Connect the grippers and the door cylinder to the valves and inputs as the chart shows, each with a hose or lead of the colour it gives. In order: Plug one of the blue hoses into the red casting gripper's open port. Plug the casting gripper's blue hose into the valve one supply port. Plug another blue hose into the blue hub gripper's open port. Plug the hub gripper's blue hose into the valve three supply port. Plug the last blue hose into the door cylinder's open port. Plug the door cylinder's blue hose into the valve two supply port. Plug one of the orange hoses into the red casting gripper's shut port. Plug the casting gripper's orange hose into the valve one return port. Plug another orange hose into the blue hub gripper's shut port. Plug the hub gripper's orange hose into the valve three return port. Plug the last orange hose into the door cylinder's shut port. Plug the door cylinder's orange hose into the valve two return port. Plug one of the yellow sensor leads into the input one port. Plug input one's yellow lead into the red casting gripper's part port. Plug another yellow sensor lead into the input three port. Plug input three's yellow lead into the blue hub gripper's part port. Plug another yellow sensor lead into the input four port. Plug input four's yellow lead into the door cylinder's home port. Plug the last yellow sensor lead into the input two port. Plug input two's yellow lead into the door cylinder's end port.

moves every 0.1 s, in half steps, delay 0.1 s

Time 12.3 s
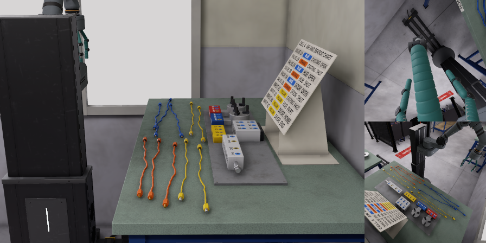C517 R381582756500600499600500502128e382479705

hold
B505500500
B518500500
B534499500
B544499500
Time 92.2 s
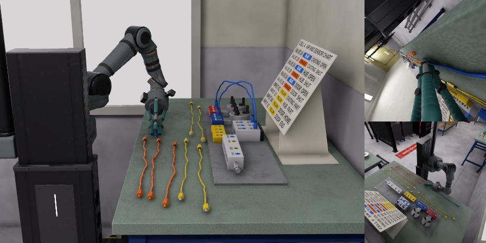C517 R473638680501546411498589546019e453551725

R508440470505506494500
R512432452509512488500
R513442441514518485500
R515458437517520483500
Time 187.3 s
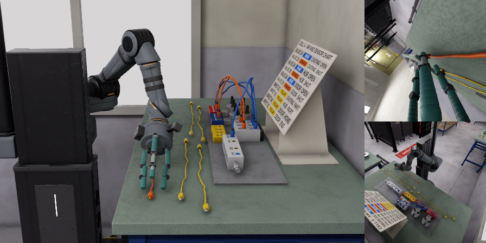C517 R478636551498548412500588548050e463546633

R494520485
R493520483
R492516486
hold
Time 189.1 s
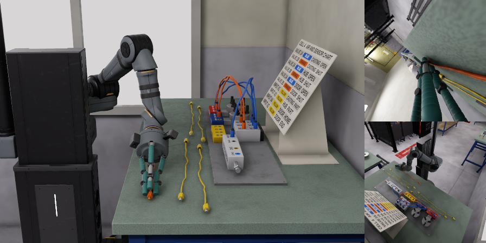C517 R476641548501547412498588547019e462550629

hold
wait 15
R504482502
R508458507502500499500
R516440518505508494500
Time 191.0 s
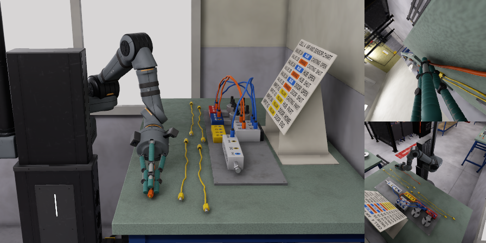C517 R476638548501547412498588547019e462549630

R525434527511514487500
R530444527517520483500
R530460527521522477500
R533470528521522475500
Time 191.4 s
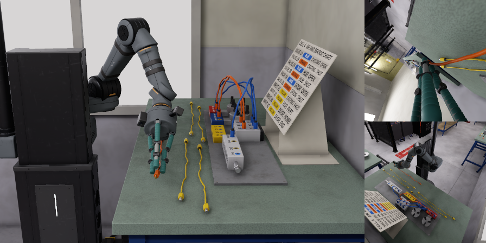C517 R482625554496555417514583554019e459538638

R534476530519522476500
R532480531521522477500
R532482531522522476500
R532484531522524476500
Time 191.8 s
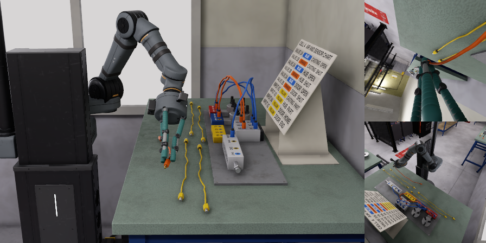C517 R489620560494568427538570561019e458532642

R532486531521524477500
R535488531519522476500
R534488532521522475500
R530488530522522476500
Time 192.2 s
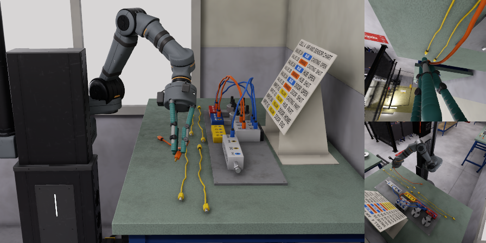C517 R496616567495579439560552561019e458530642

R530490530522522476500
R530492530521522477500
R530492530519522476500
R529490529519522476500
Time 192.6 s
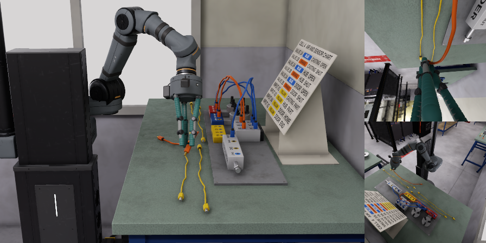C517 R503614573500588452577530556019e457529641

R527490530522522476500
R529492529522522476500
R529492529519524476500
R527492530519524476500
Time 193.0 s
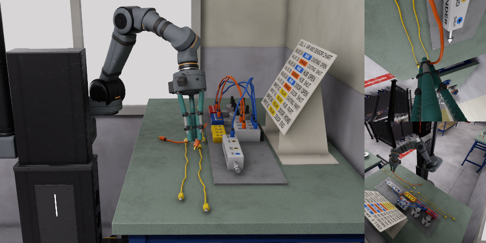C517 R510611581510594466591505541019e456528639

R526494528521522477500
R526494528521522477500
R529494529519522476500
R529496529519522476500
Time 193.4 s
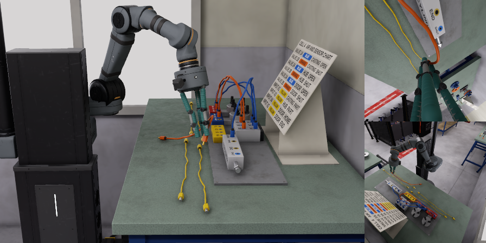C517 R515610586521595476596486526019e455528639

R530498527519522476500
R531500525521522477500
R532502524521522477500
R537508520519522476500
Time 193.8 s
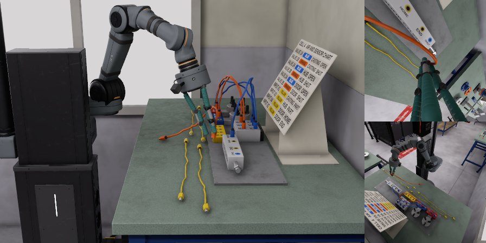C517 R523610593536592486593464503019e453527640

R545514514518520477500
R558522507513514483500
R564530503507508492500
R556528501
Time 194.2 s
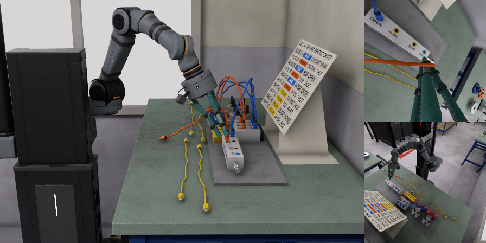C517 R535615594545589491588455488019e458530637

R540520500500500497500
R518510501
hold
R500500500
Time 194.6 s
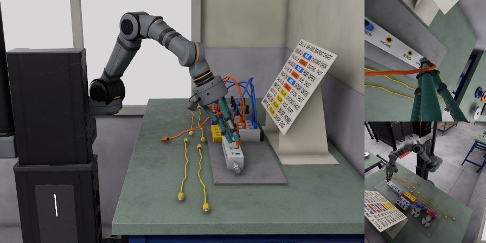C517 R540618595546588491588453487019e462533635

R500500500
hold
hold
hold
hold
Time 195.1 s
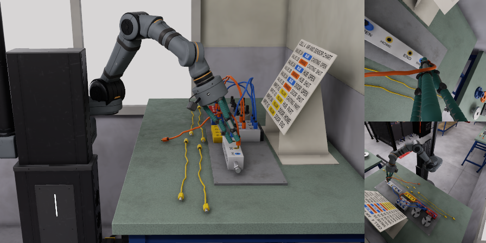C517 R540618595546588491588453487019e462533635

hold
hold
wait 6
R500508500500500497500
R499518498
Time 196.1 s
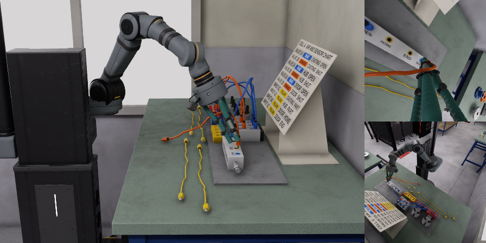C517 R540618595546588491587453487019e462533635

R497520500
R499516498
R500516500
R500516500
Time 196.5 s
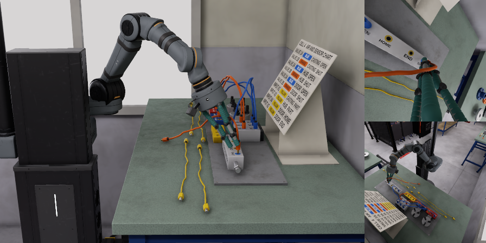C517 R540623594547588491587452487019e463534634

R500510500
R500508500
hold
hold
hold
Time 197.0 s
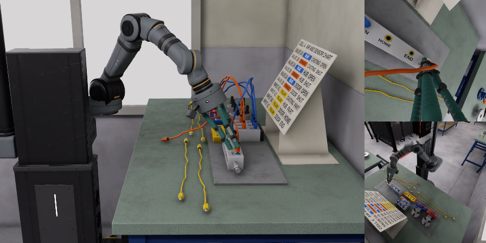C517 R540623594547588491587452487019e463534634

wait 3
R500516500
R498528501
R498530501
R498532501
R500528500
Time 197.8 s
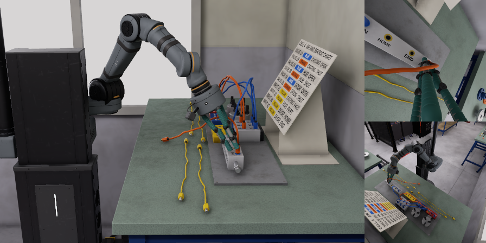C517 R540625595549587490586450488019e463534634

hold
R498524501
hold
R498514501
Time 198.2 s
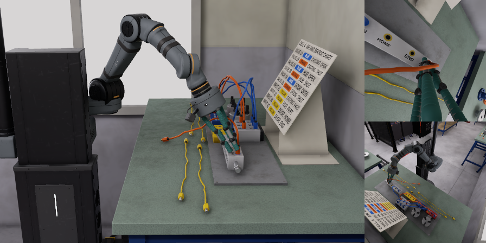C517 R540626595549587490586450488019e463534634

R500502500
R500498500
R500496500
hold
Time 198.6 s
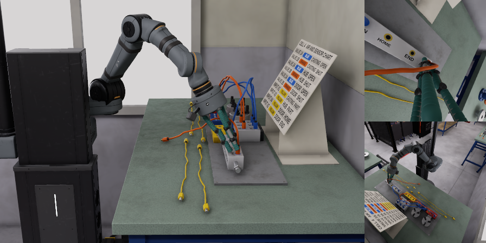C517 R540625595547588491587453487019e463534634

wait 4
R500498500
R500500500500500497510
hold
R500500500500500500500
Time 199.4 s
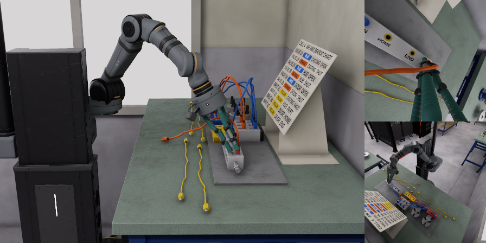C517 R540625595547588491587452487020e463534634

hold
hold
hold
hold
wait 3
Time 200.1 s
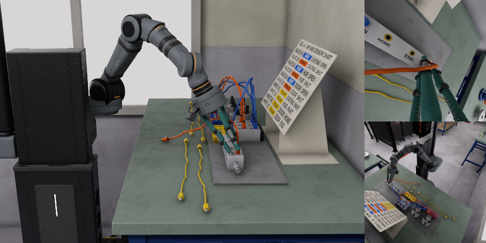C517 R540625594547588491587452487029e463534634

R498502501
hold
R500502500
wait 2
R478490501
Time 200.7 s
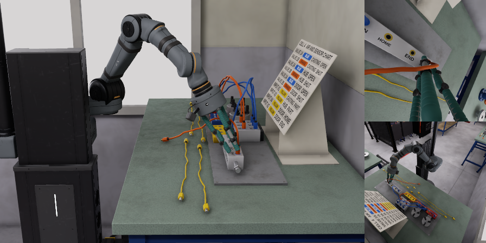C517 R540625595547588491587452487029e463534634

R455478503
R431464511504504505500
R419460522508508511500
R428462533513514521500
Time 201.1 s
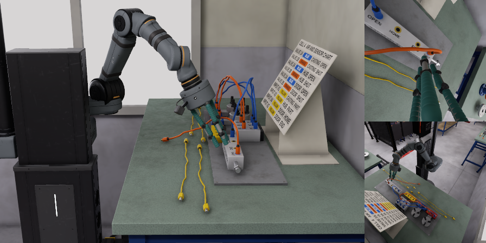C517 R528620596545589491588454485029e456530637

R438468541516518528523
R446474547515520531500
R450478554517520530500
R455482560517520530500
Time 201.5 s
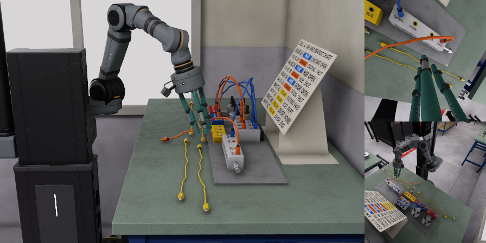C517 R514612608525597498591476467041e450526645

R460488564517520530500
R463492567517520530500
R464494569519520529500
R467496569519520529500
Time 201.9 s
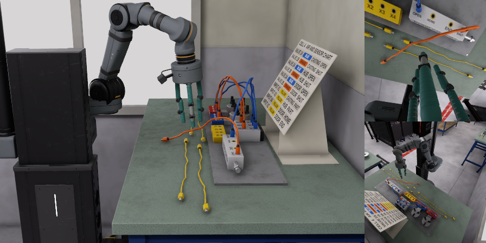C517 R505610622504600508587500452052e452526647

R468500571517520530500
R469506570517520530500
R469512570519518529500
R470520567519518529500
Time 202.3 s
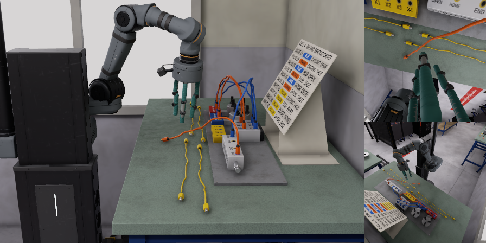C517 R499610636488597519578522442052e456527648

R471530561519520529500
R473540555517520527500
R475548551516518525500
R478556541513514521500
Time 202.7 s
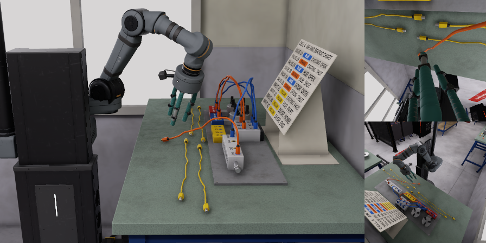C517 R493617649472589535562545435052e462531647

R480558534509510516500
R486548525505506506500
R490536517
R493518508
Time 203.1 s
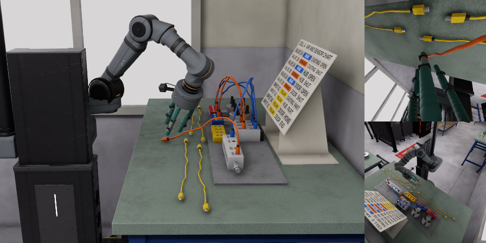C517 R489629656466584542553554435052e468536646

R498506501
R502500499500500500500
hold
hold
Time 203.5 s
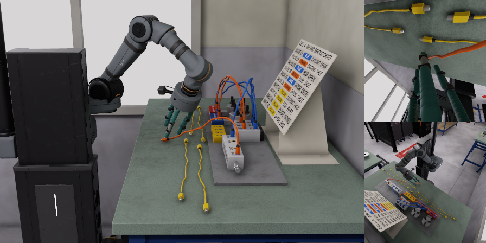C517 R488630656466584542553554434052e468536647

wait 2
R492508503508490507476
R483516507515478514500
R482520509517474517500
R484520509516476515500
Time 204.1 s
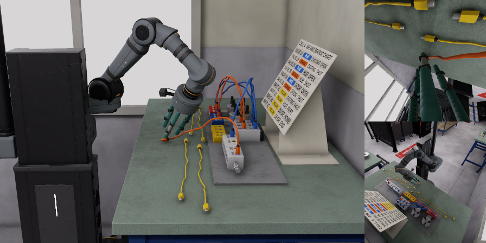C517 R486633658456578544555562445041e475541644

R489526508510486510500
R496532508
R499528508
R500518507
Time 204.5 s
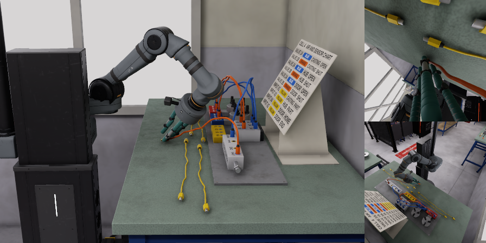C517 R484639659447572544556569454028e481547643

hold
hold
hold
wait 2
R500500503
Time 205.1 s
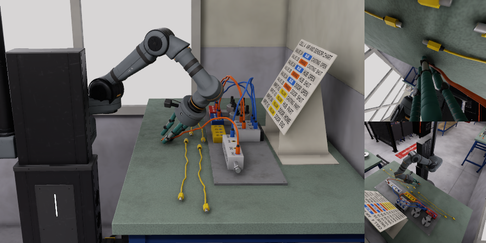C517 R484639660447573544556569453028e481547643

R500492500500498500472
hold
hold
hold
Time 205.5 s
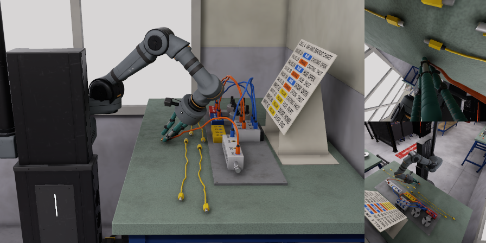C517 R484638660447573543556569454020e481546644

hold
hold
hold
hold
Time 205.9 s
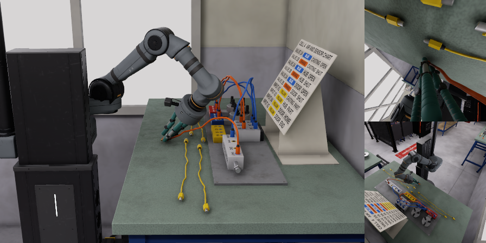C517 R484638660447573543556569454019e481546643

hold
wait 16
R503480500
R510456503
R524438505497496492500
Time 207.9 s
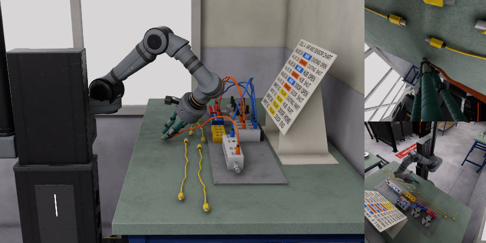C517 R485635660447573543556569454019e480545644

R539432509495492484500
R545440511492488476500
R547454513490484473500
R549466513489484471500
